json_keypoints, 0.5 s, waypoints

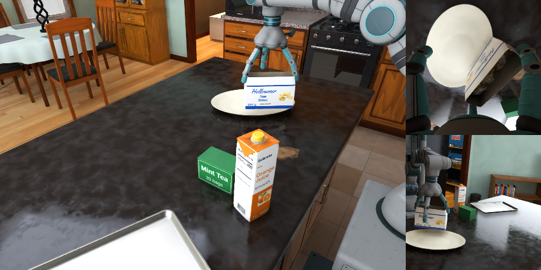R 589 -267 167, -3 2 -100, -59 81 4, 184, tips 0 -107 178, 96 54 177, -95 54 177. Camera 153 708 571, 52 -66 -55, -80 -61 -2
{"arm": {"points": [593.1, -269.1, 286.6, 649.4, -349.1, 163.0, 529.1, -183.9, 170.5], "thumb": [0.0, -106.6, 178.0], "index": [96.1, 54.3, 176.8], "middle": [-95.3, 53.7, 177.3]}}

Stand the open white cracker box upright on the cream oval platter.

{"arm": {"points": [657.3, -303.8, 283.9, 718.0, -381.3, 161.4, 590.8, -223.1, 166.5], "thumb": [0.0, -106.4, 178.1], "index": [49.5, 47.8, 185.8], "middle": [-51.7, 49.4, 185.3]}}
